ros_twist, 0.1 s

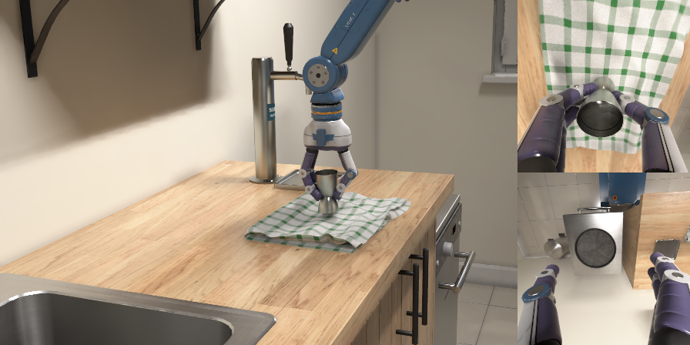R 533 -233 1334, 0 0 -100, 0 100 0, 126, tips 0 -75 146, 12 74 147, -12 74 147. L 521 406 966, -1 -3 -100, -100 1 0, 19, tips 0 18 145, 12 -17 146, -12 -19 146. Camera 76 1709 1340, 40 -88 -23, -91 -41 -4

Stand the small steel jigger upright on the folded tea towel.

right_twist: {linear: {x: 0.000, y: 0.000, z: 0.000}, angular: {x: 0.00, y: 0.00, z: 0.00}}
right_gripper: {position: 0.126}
right_thumb: {thumb_x: 0.000, thumb_y: 0.000, thumb_z: 0.000}
right_index: {index_x: 0.000, index_y: 0.000, index_z: 0.000}
right_middle: {middle_x: 0.000, middle_y: 0.000, middle_z: 0.000}
left_twist: {linear: {x: -0.002, y: 0.001, z: -0.030}, angular: {x: 0.00, y: 0.00, z: 0.00}}
left_gripper: {position: 0.004}
left_thumb: {thumb_x: 0.000, thumb_y: 0.000, thumb_z: 0.000}
left_index: {index_x: 0.000, index_y: 0.000, index_z: 0.000}
left_middle: {middle_x: 0.000, middle_y: 0.000, middle_z: 0.000}
